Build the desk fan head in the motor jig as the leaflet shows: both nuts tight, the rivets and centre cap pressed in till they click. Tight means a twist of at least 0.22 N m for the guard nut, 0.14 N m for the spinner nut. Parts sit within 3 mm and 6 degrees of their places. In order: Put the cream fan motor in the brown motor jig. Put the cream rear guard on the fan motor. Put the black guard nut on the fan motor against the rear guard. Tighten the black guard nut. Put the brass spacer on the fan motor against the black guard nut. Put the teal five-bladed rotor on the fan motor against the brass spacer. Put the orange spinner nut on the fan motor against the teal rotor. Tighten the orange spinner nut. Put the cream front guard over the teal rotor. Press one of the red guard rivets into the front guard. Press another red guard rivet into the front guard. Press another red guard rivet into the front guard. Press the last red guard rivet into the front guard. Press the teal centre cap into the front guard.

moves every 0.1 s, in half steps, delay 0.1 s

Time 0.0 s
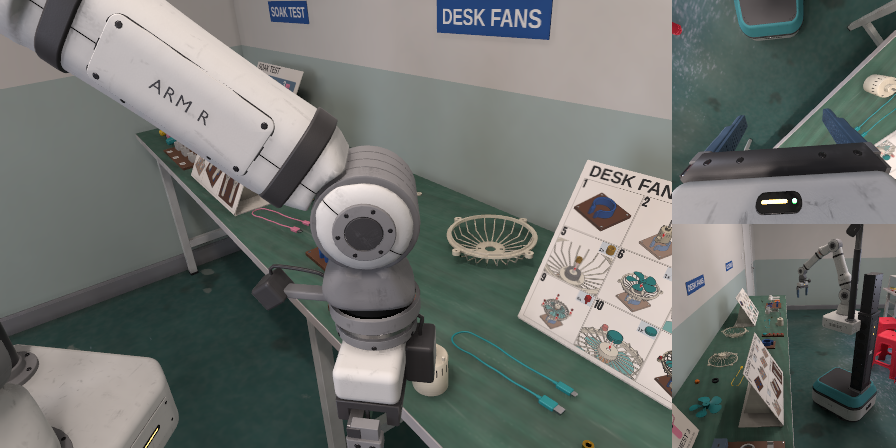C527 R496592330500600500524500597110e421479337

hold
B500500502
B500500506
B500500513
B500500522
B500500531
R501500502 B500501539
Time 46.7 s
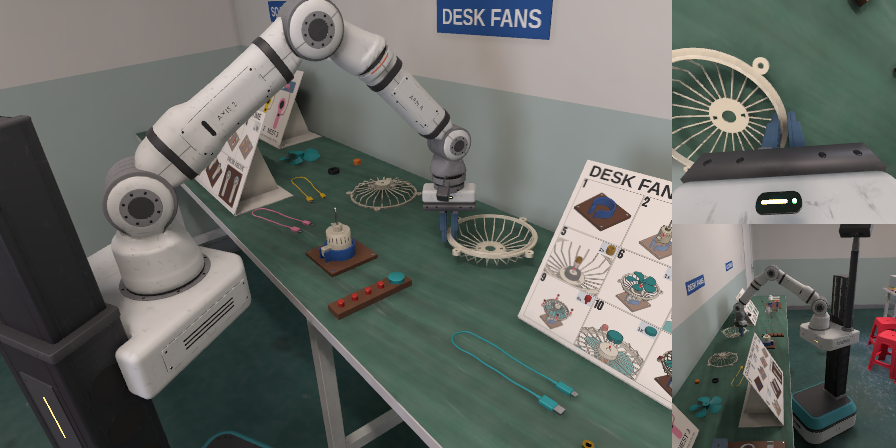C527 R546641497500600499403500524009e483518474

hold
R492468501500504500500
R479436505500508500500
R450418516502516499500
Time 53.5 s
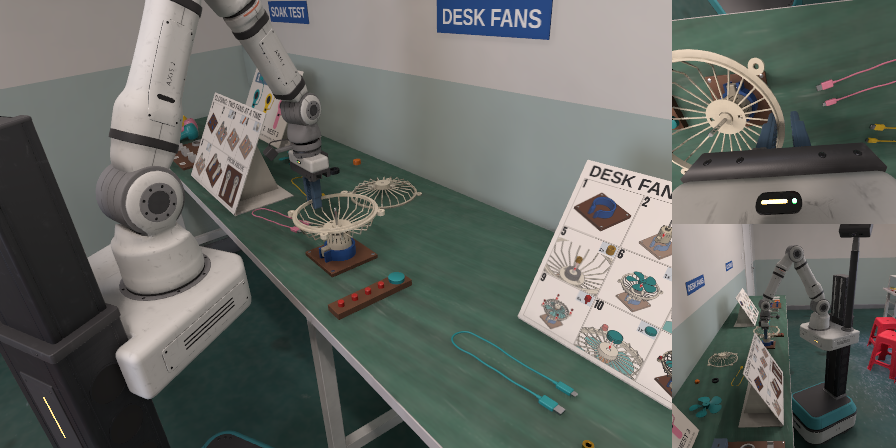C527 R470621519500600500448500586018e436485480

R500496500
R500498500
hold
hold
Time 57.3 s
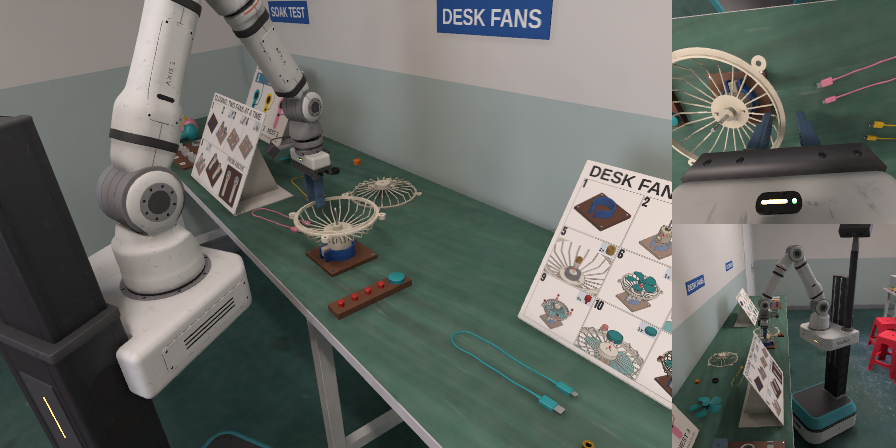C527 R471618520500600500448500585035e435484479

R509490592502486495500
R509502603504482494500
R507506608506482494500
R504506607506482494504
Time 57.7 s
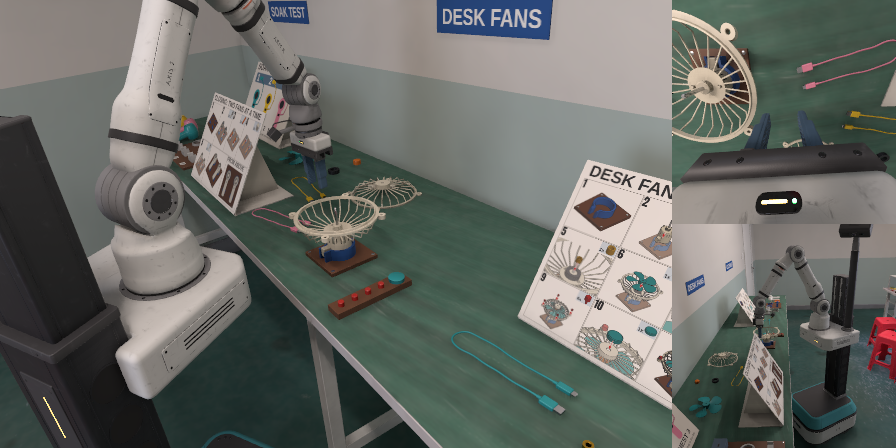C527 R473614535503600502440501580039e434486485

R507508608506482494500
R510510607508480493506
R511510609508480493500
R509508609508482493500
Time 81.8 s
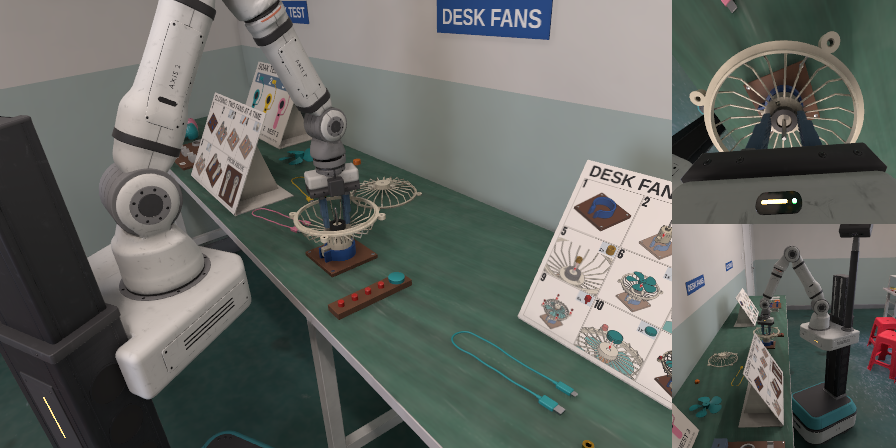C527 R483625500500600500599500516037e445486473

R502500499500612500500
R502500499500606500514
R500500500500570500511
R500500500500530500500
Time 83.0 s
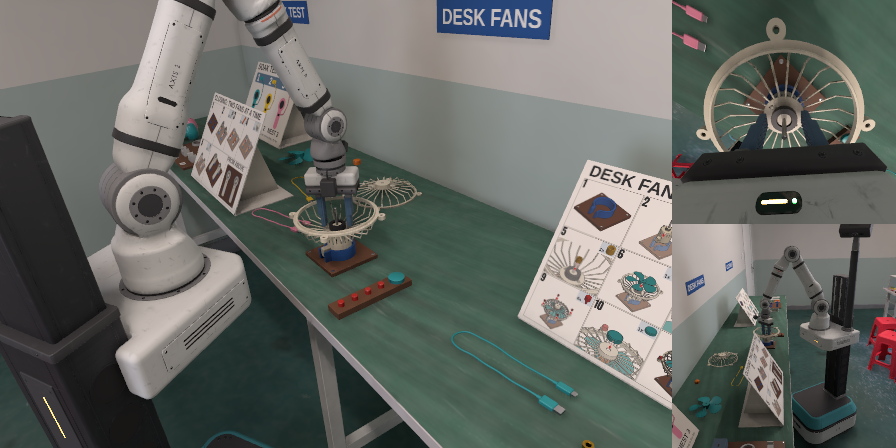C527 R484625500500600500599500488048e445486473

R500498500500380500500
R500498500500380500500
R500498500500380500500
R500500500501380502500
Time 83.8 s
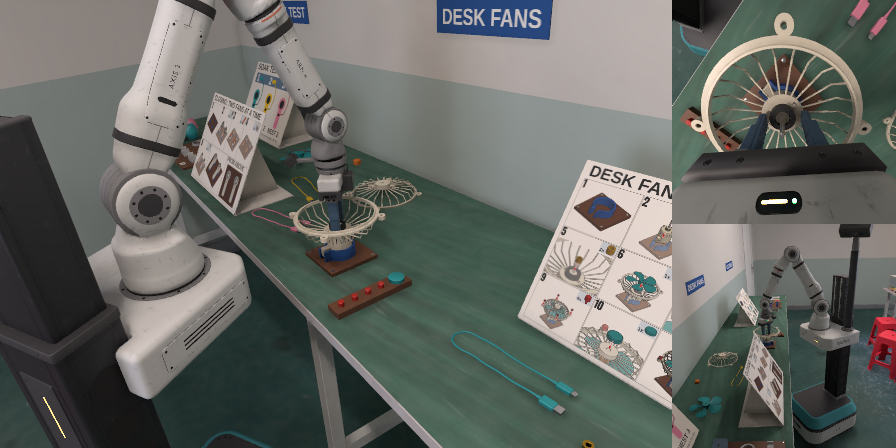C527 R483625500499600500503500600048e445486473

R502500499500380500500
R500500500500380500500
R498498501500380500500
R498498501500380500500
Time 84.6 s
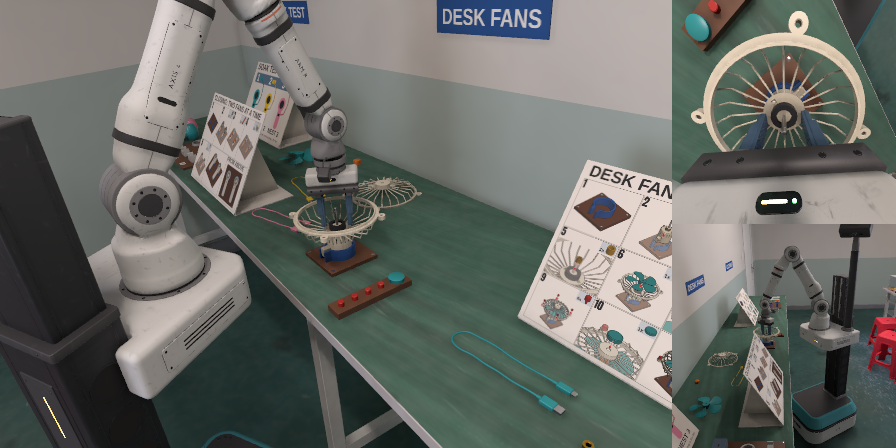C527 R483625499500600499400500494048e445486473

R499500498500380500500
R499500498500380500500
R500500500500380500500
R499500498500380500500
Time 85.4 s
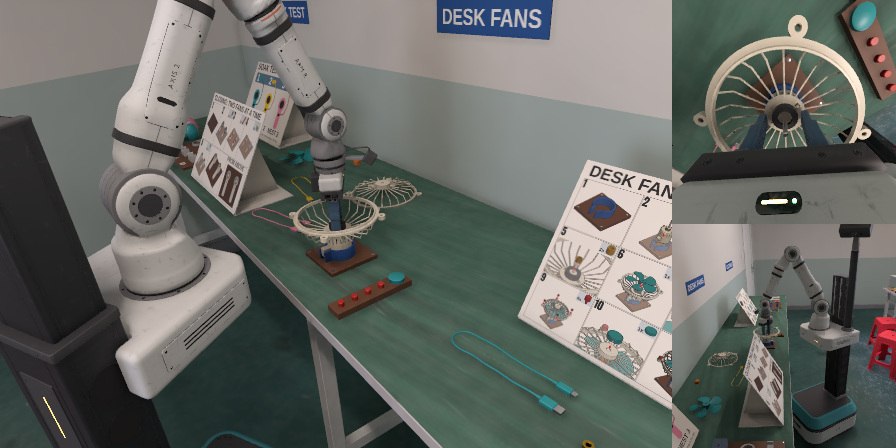C527 R484625499500600500496500400048e445486473

R500500500500500500484
hold
hold
hold
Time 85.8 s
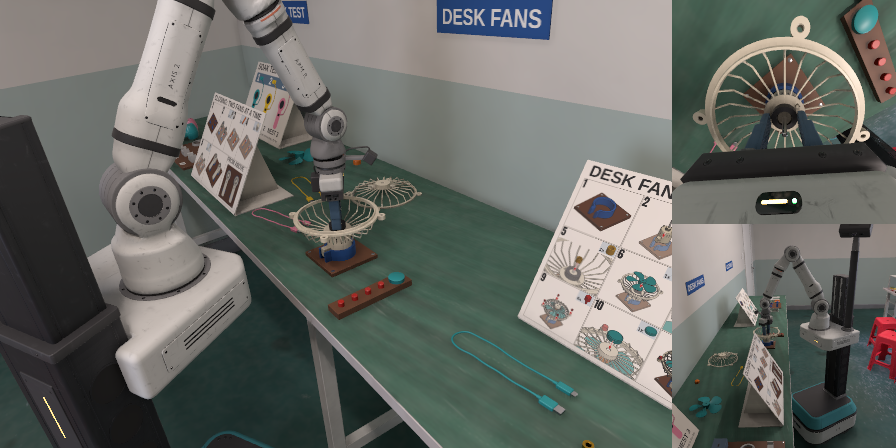C527 R484625499500600500497500400036e445486473

hold
hold
R500500500500546500494
R500500500500592500500
R500500500500618500500
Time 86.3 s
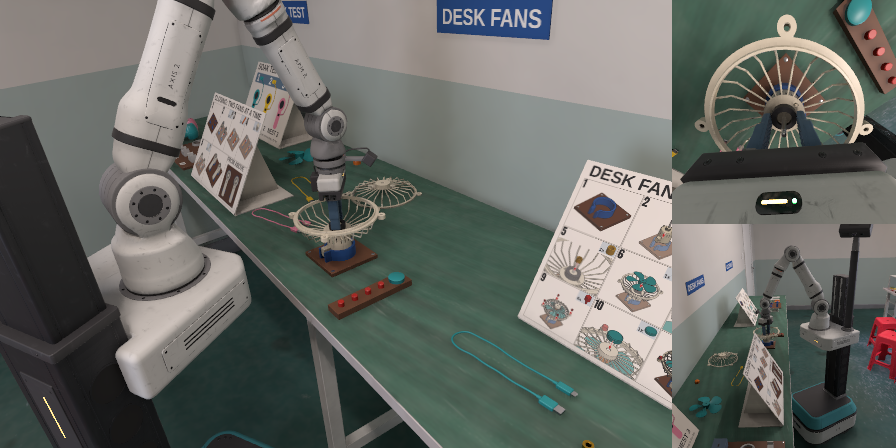C527 R484625499500600500478500402036e445486473

R501500502500620500500
R501502502500620500500
R503502501500620500500
R503502501500622500500
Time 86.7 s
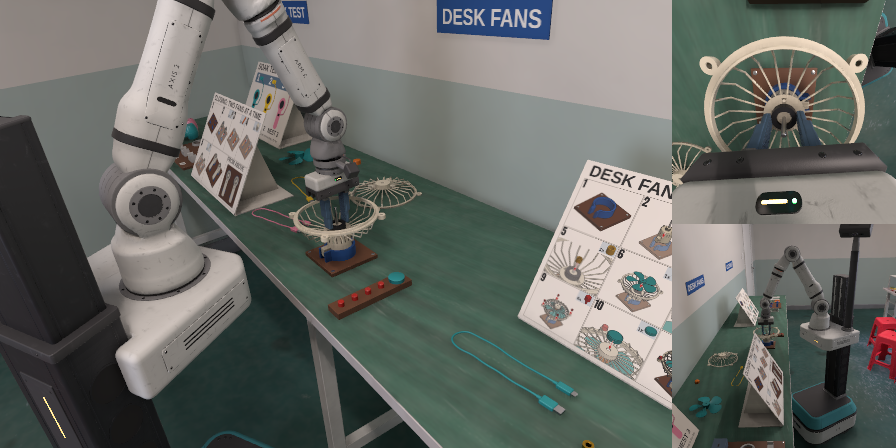C527 R483625499500600500413500450035e445486473

R503502501500622500500
R503502501500620500500
R503502501500620500500
R502502499500620500500
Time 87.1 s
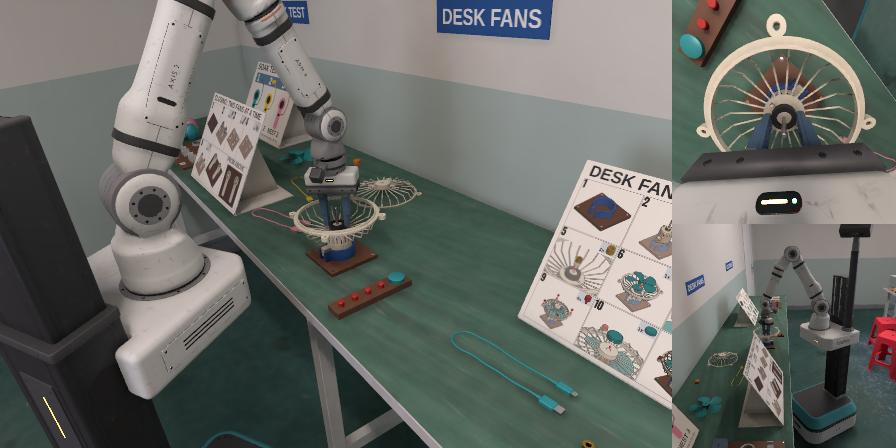C527 R483625499500600499405500531035e445486473

R502502499500620500500
R501502497500620500500
R501502497500622500500
R501502497500622500500
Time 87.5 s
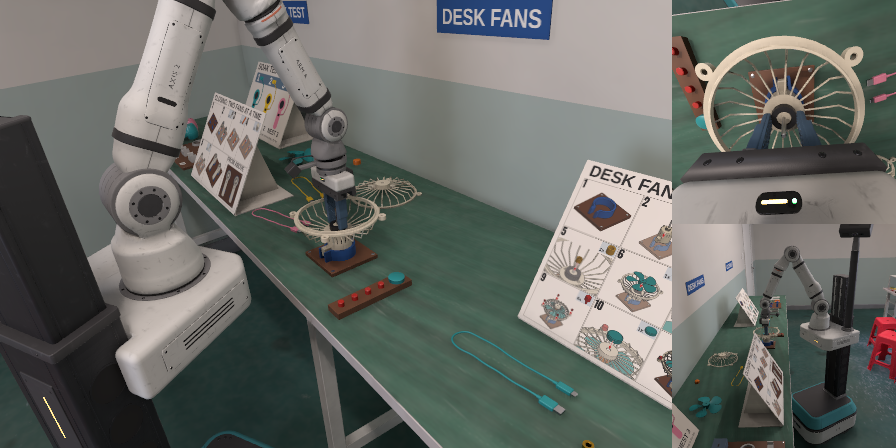C527 R483625499499600500459500591035e445486473

R501502497500620500500
R501502497500620500500
R501502497500620500500
R499502498498620501500
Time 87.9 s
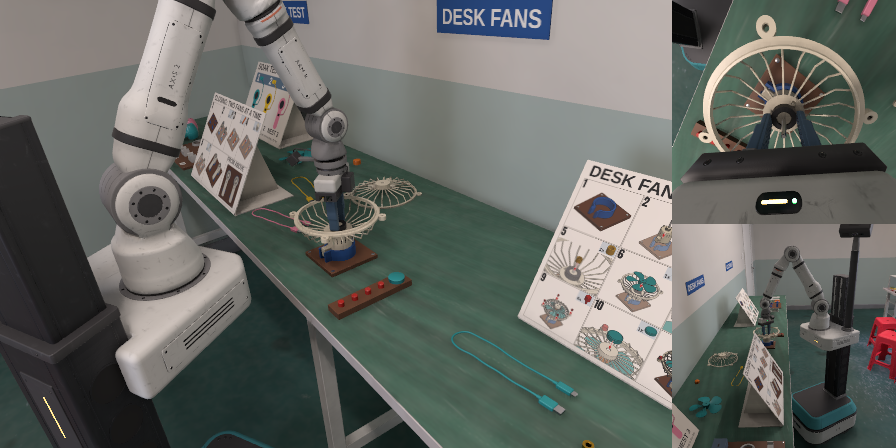C527 R483625499499600501540500592035e445486473

R499502498498620501500
R500502500498620501500
R500502500500614500500
R499500498500586500500
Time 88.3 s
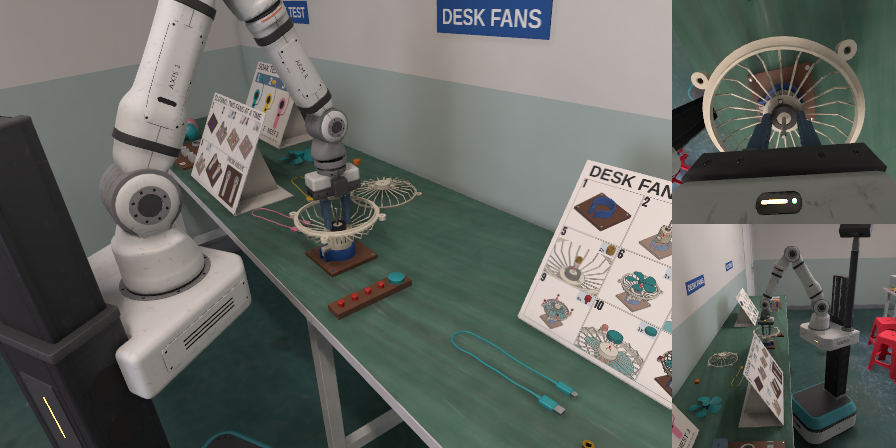C527 R484625499499600501594501533035e445486473

R499500498499554498500
R499500498500536500500
R500500500500530500500
R500502500500530500500
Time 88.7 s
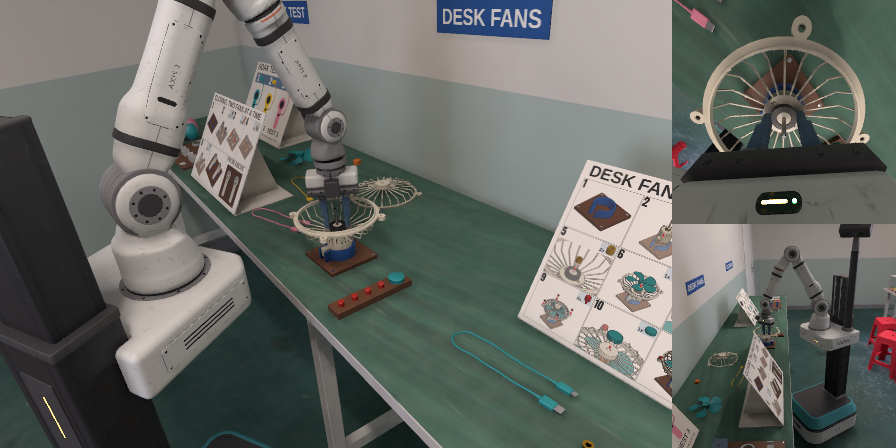C527 R484625499500600501600500495035e445486473

R500502500500530500500
R500502500500530500500
R499500498500530500500
R499500498500530500500
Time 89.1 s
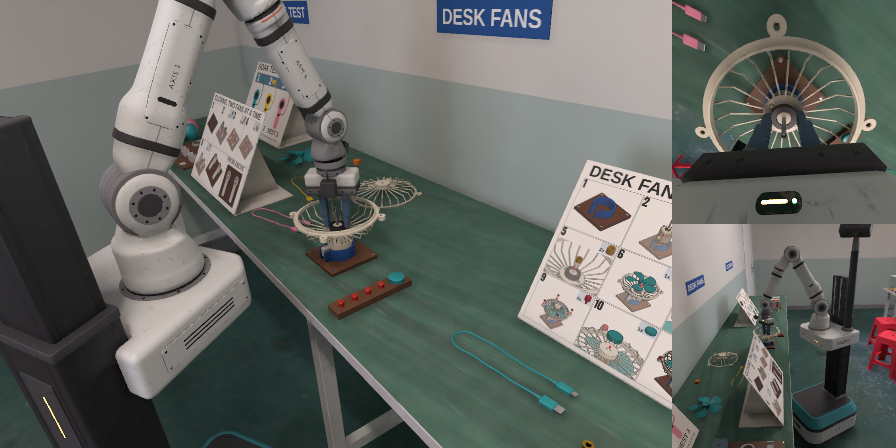C527 R484625499500600501597501474035e445486473

R500500500500528500500
R500500500498524501500
R500500500498518501500
R500500500500498500500
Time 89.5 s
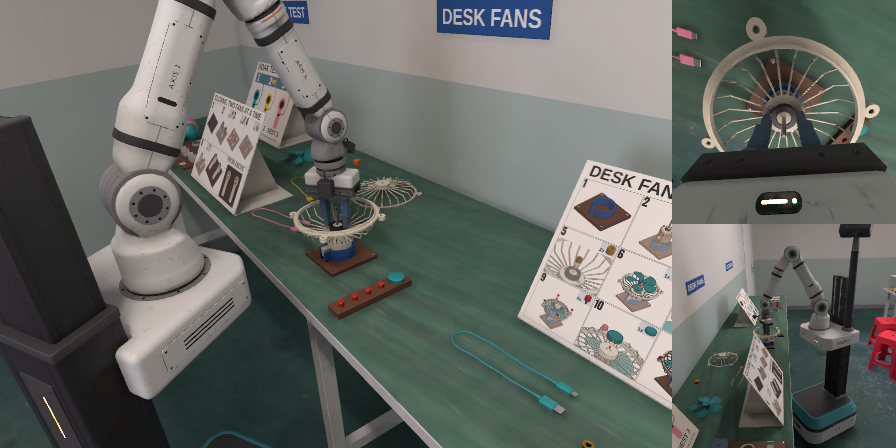C527 R484625499500600500591500459035e445486473

hold
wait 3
R500500500500498500519
hold
hold
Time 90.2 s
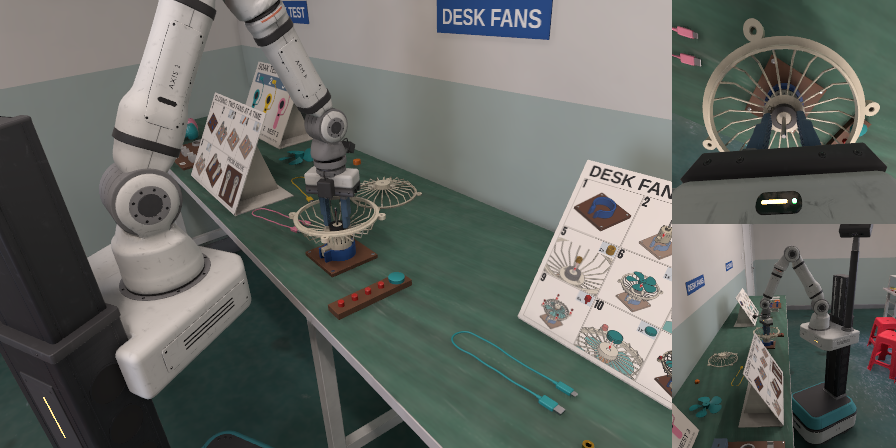C527 R484625499500600501592501461035e445486473

hold
hold
hold
hold
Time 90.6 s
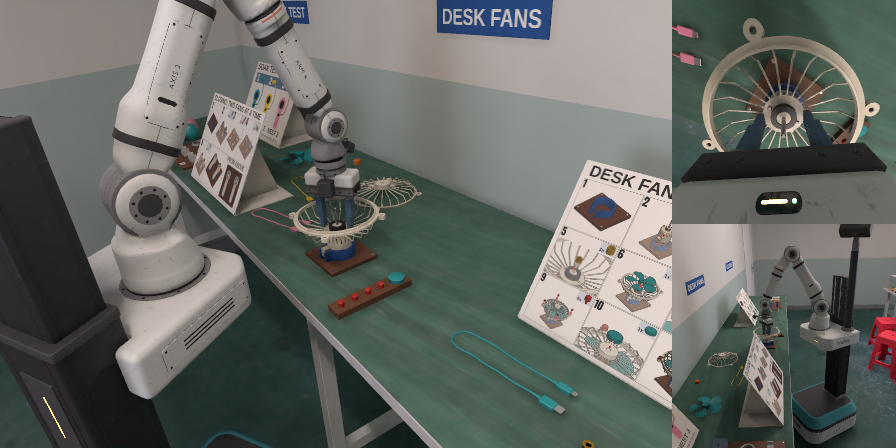C527 R484625499500600501592501461054e445486473

hold
R501466502
R504436499
R515428476502500499503
R528448448500500500496
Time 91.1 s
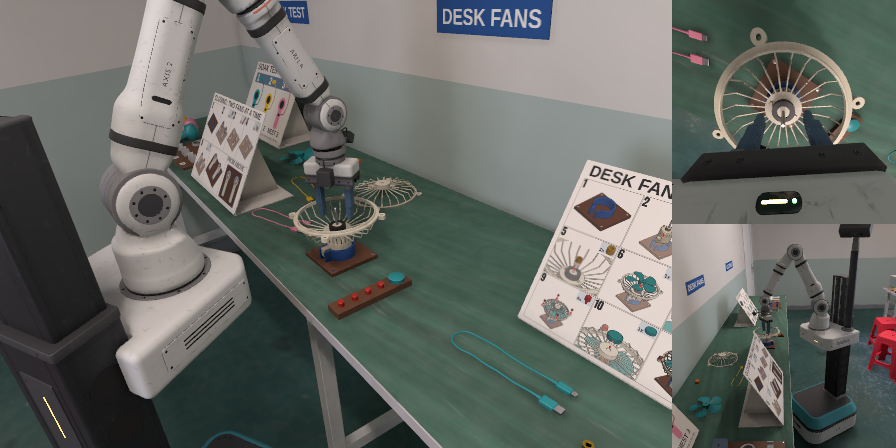C527 R484617499500600501592500462054e441483470

R545476423
R553498409500500500492
R557510403
R557510403
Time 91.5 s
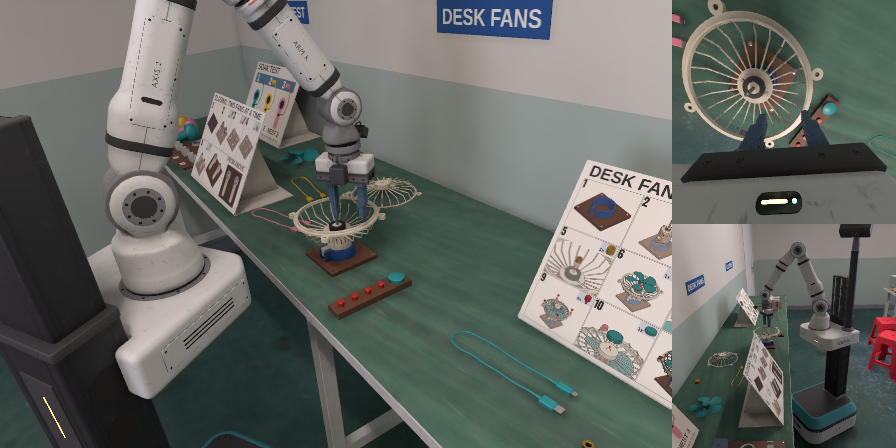C527 R493613483500600502592501462049e440481461

R557510403
R556512401497500499497
R558514401
R560512400
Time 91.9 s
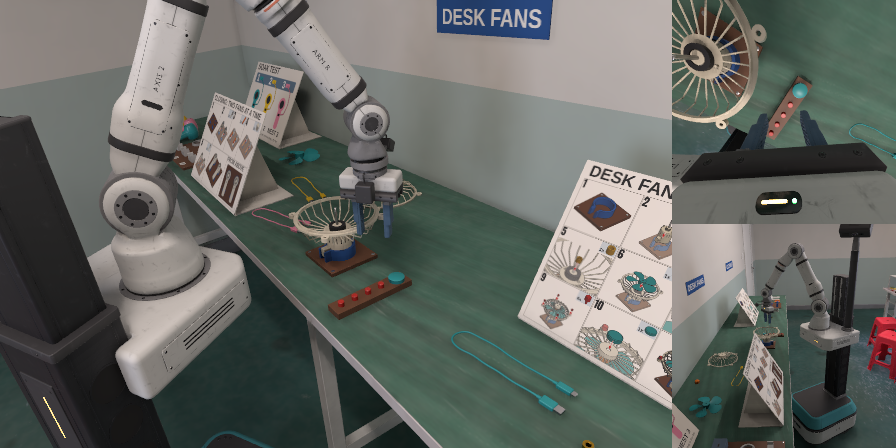C527 R504615464500600501592501462046e447483454

R563510401
R563510401500500500497
R563510401
R561510402
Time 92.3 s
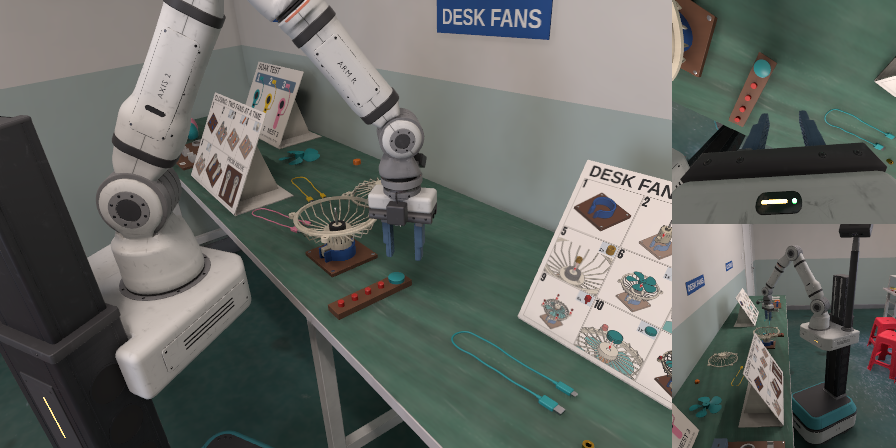C527 R517617444499600502592501462043e456487445

R558508401497500499500
R556508400497500499496
R554510400
R552514401
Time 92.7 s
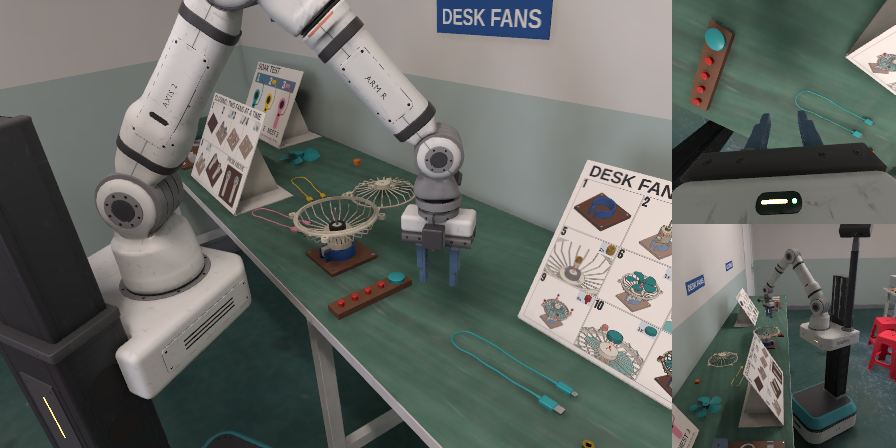C527 R528619424500600501592501462039e464493436

R554512402
R557508403499502498497
R557508403
R554510402
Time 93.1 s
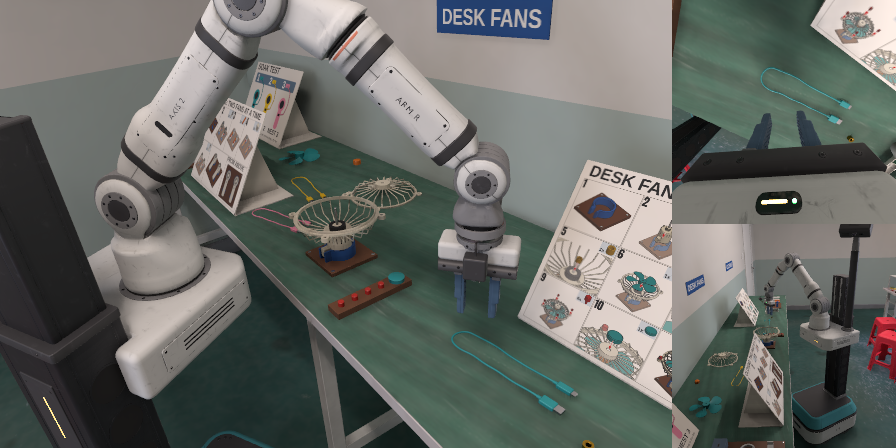C527 R539621405500600501592501461036e471500426

R556512400
R558512399498498501496
R560510400
R563508401
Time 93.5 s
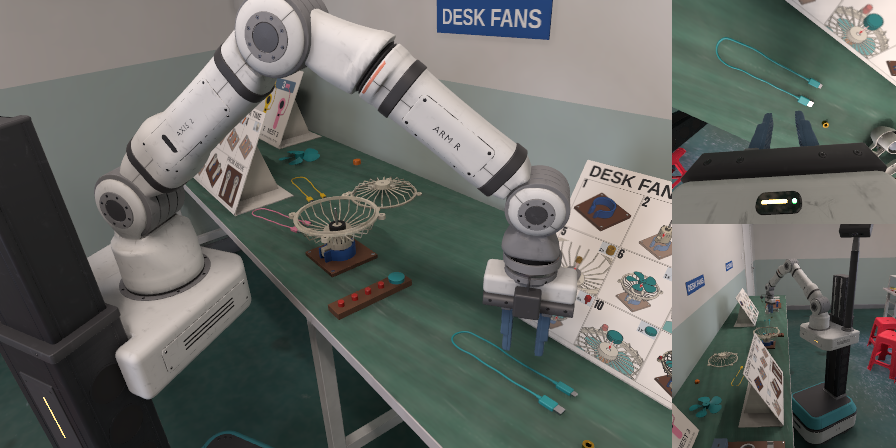C527 R551624385499600501592501462032e478512415

R560508405
R553512411
R541526430499502498500
R529540456499500498503
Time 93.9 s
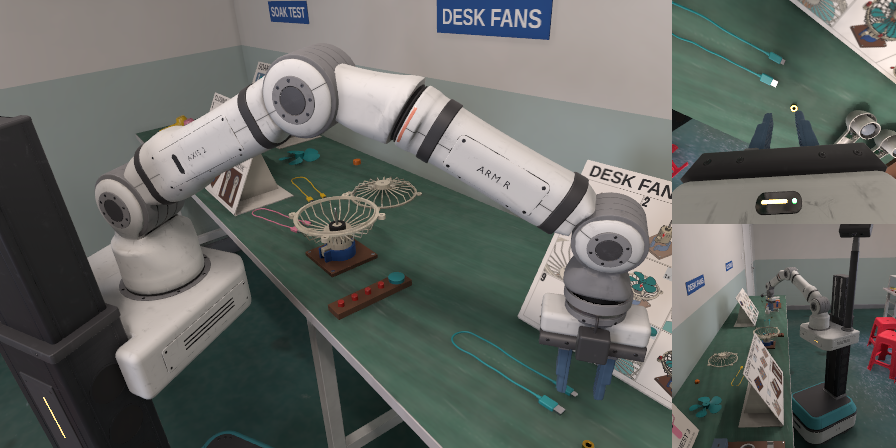C527 R562626366499600501592501462032e485528405

R516532479499500498500
R506514494
R502500499499500498497
hold
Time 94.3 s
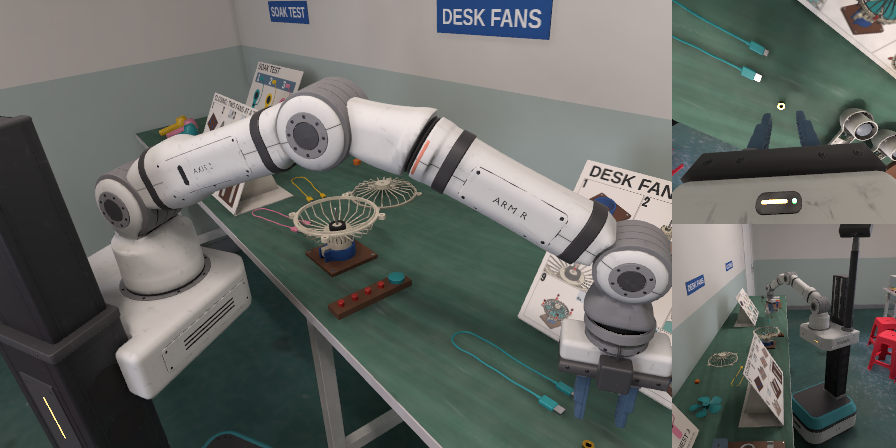C527 R565631362500600501592500461035e488538401

hold
hold
hold
R496530501
R492560503
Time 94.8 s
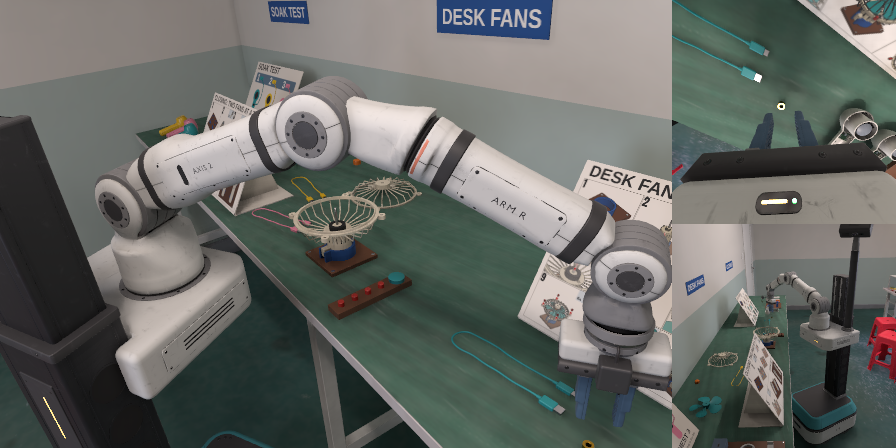C527 R565631362500600501592500461030e488538401

R492578503
R498566501498500501500
R500540500
R503516501
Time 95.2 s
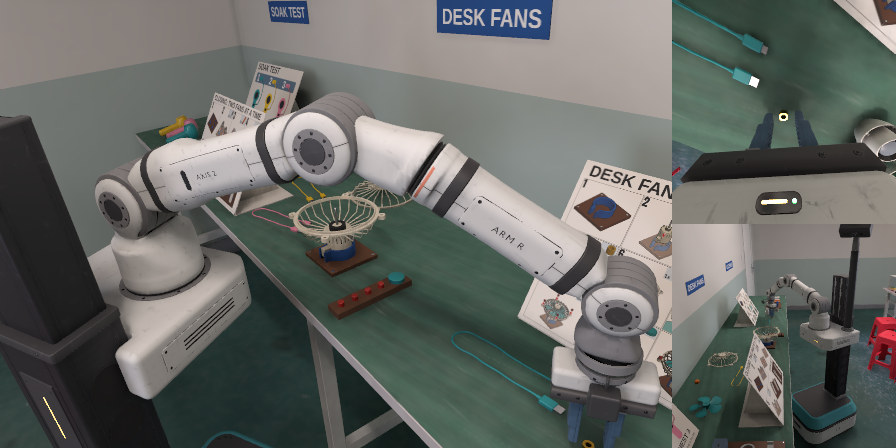C527 R564643363500600501592500461030e490544401

hold
R500498500500502500470
R500498500
R500498500500500500500
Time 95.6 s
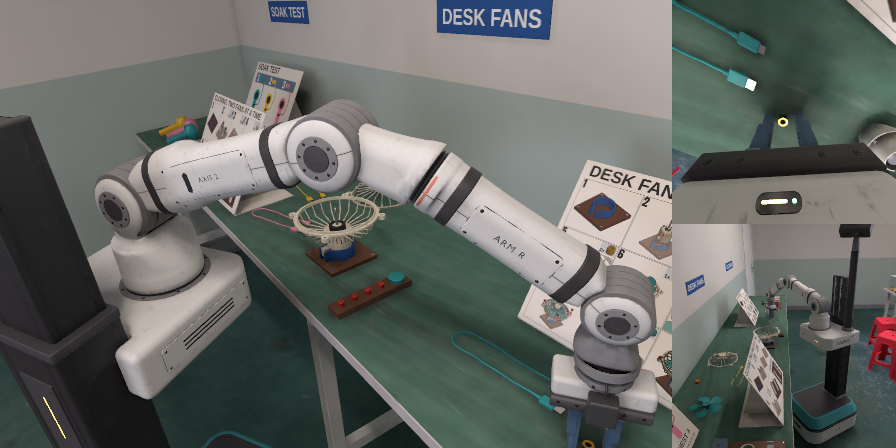C527 R564646363500600500592500461030e490545401

hold
R500500500
hold
hold
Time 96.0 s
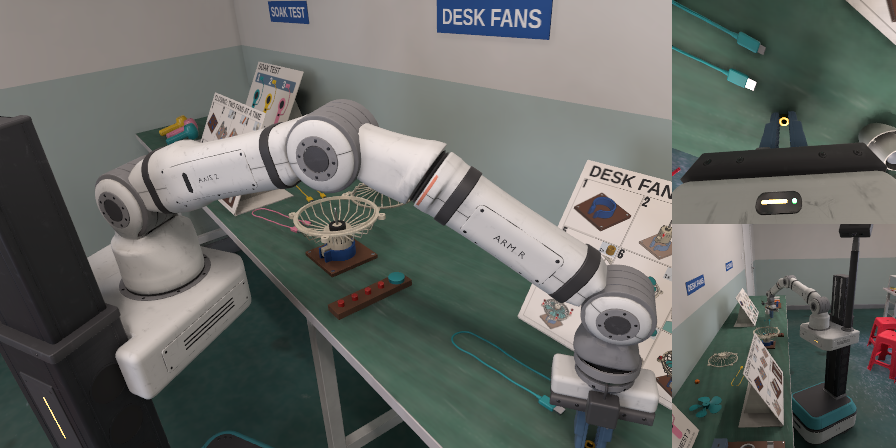C527 R564645363500600500592500461012e490545401

hold
R494472508
R488442521
R477420544
R463426564
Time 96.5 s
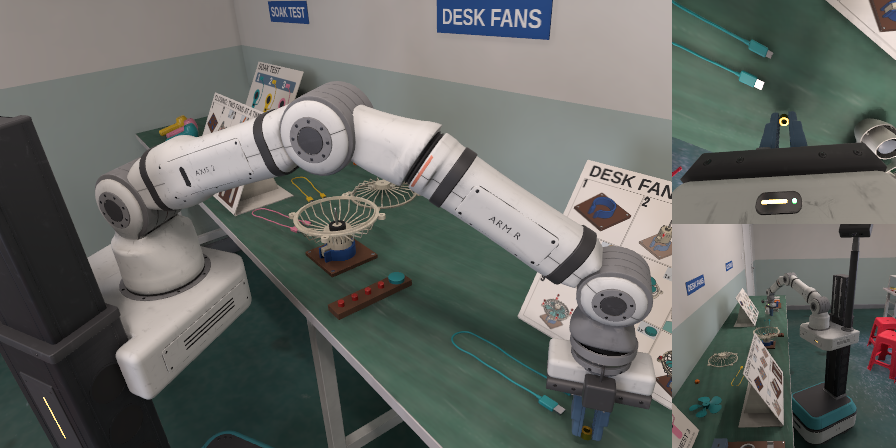C527 R563638365500600500592500461012e489540402

R455434577
R449444584
R446462587
R441476591
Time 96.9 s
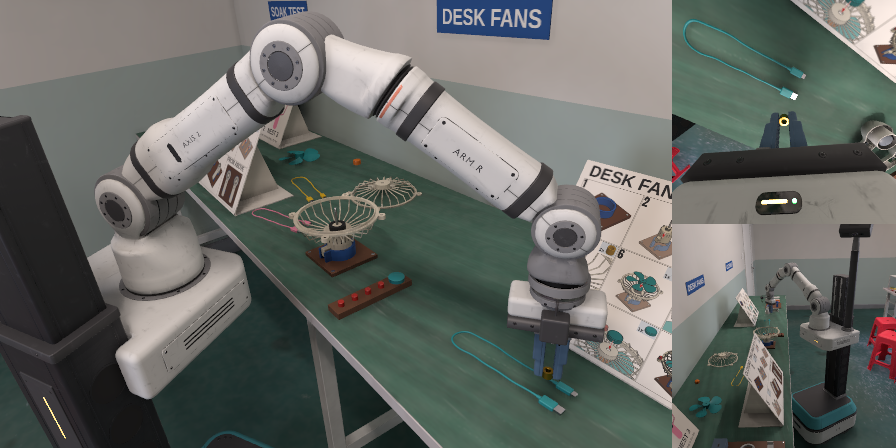C527 R554626381500600500592500461012e482519411

R440482595
R439482598
R442482599
R442480599
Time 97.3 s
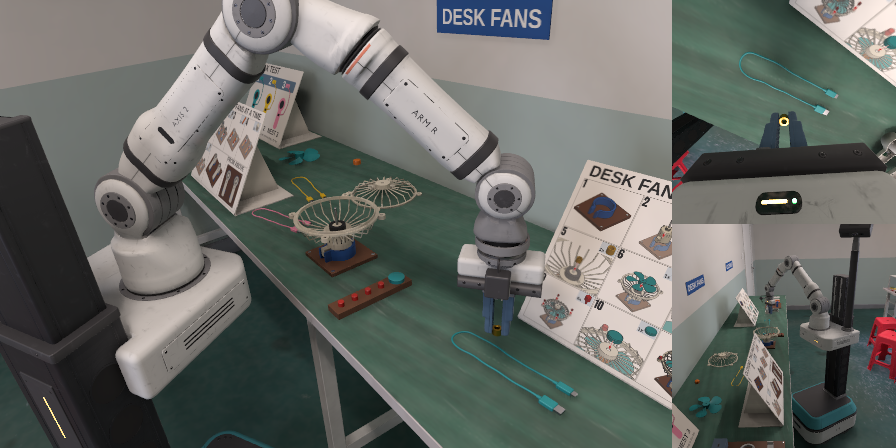C527 R542622400500600500592500461012e474505421

R442480601
R442480601
R444482599
R446482598
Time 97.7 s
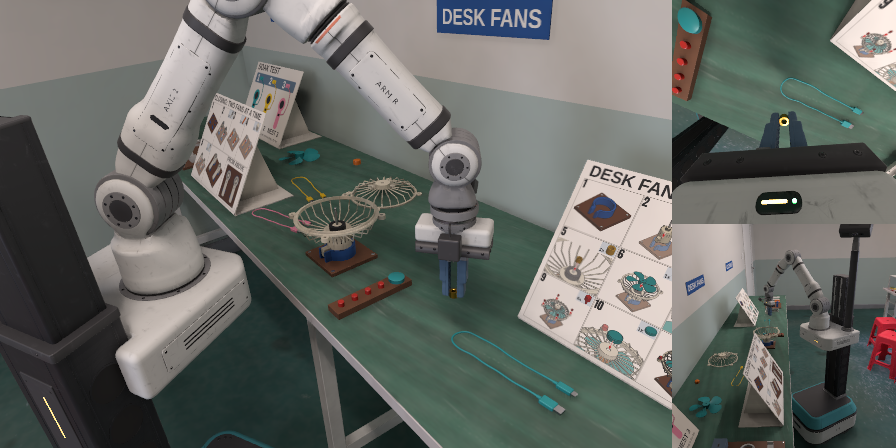C527 R530618420500600500592500461012e466495431

R444484599
R444488599
R440490600
R440488600
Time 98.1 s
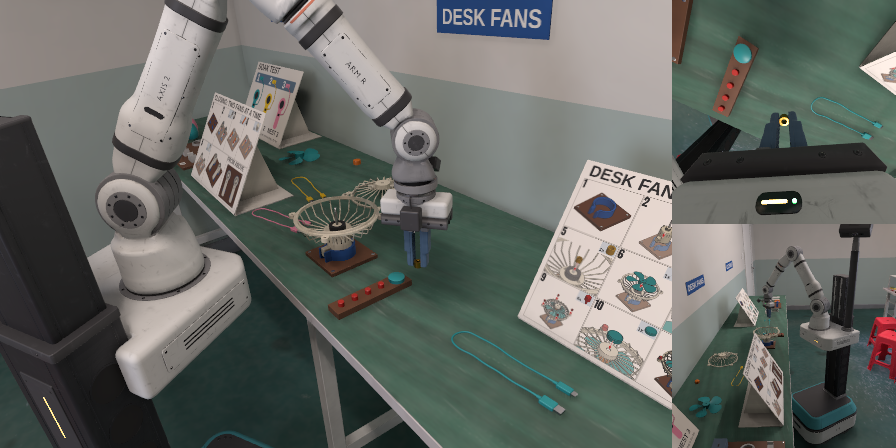C527 R519616439500600500592500461012e457488441

R438486605
R440484606
R442484606
R443482603
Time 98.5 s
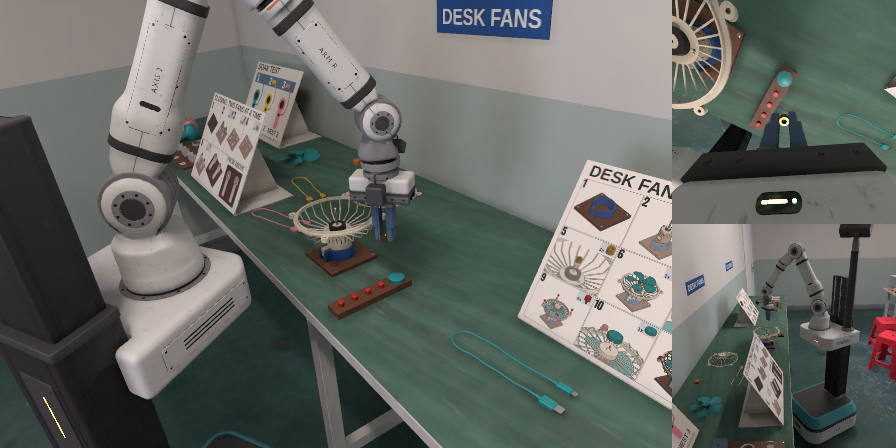C527 R506613460500600500592500461012e448483450

R441484602
R441484602
R441484602
R442484601
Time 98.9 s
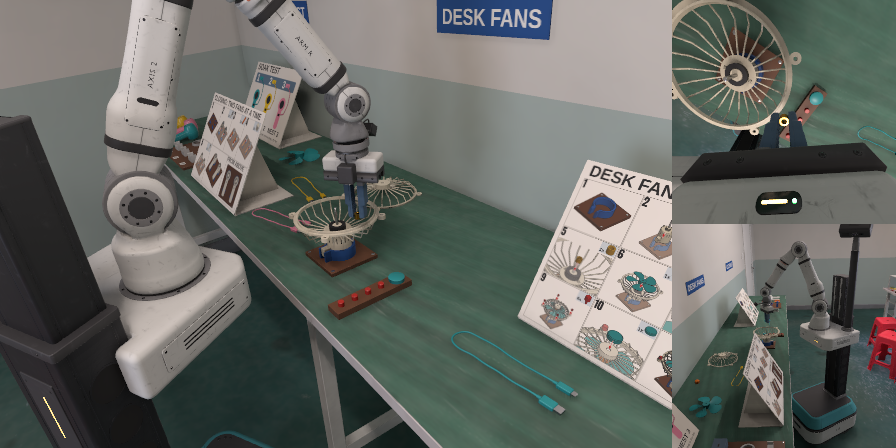C527 R494610481500600500592500461012e439480458

R446490593
R453498583
R470516553
R488530526
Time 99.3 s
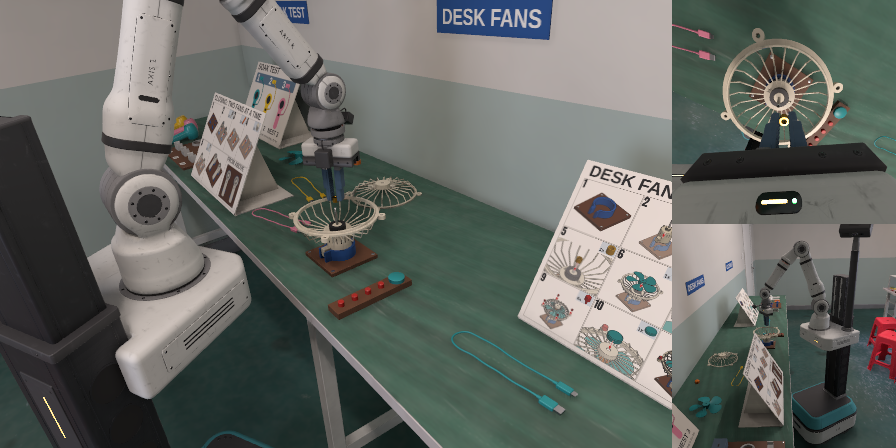C527 R484608498500600500592500461012e433479464

R498526505
R500510500502500499500
R500500500
hold
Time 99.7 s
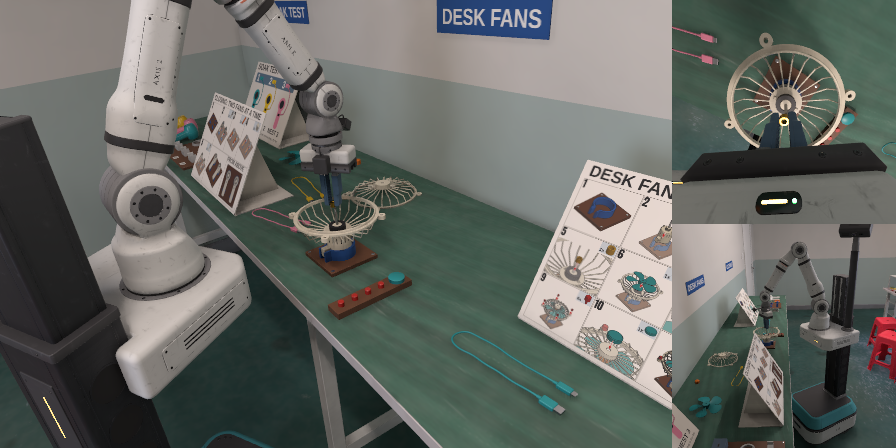C527 R483612500500600501592500461012e436480467

hold
hold
R500500500
R504502501
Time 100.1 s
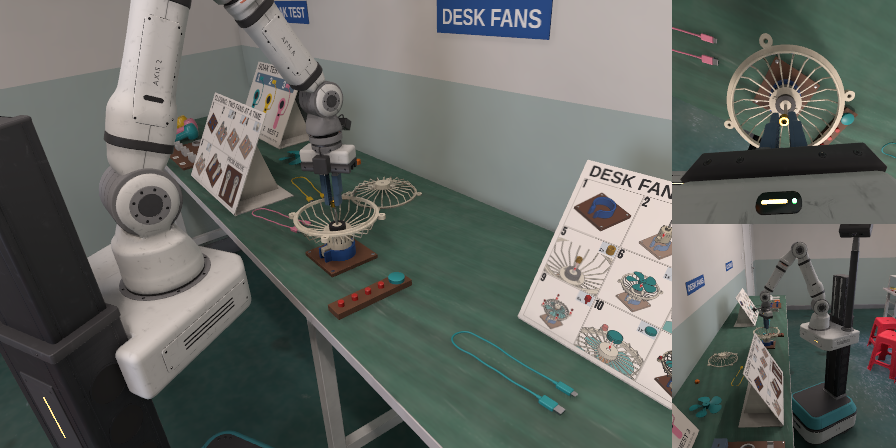C527 R483612500500600501592500461012e436480467

R509504501
R508506499
R504506501
hold
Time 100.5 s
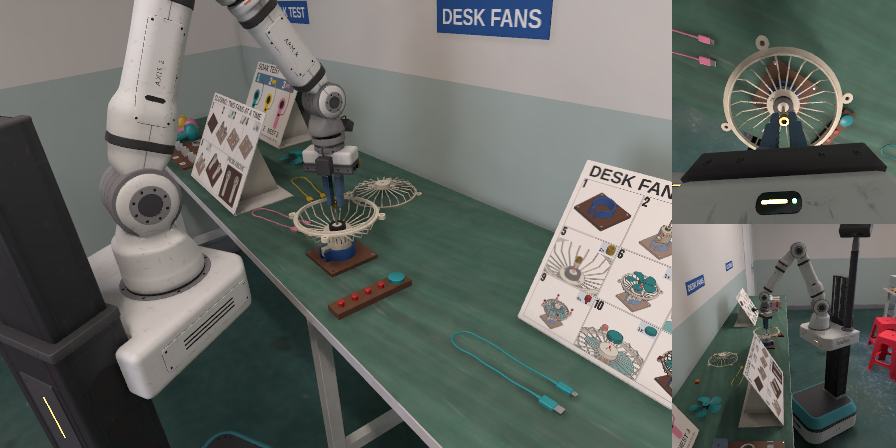C527 R484613500500600501592500461012e437481467

R501504502
hold
R500508500
R500500500
hold
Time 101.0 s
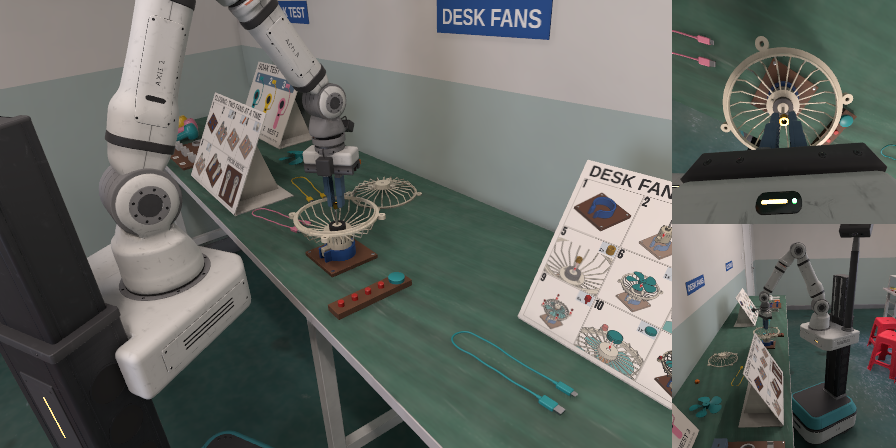C527 R485613500500600501592500461012e437481468

hold
hold
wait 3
R498498501
R498496501499500503500
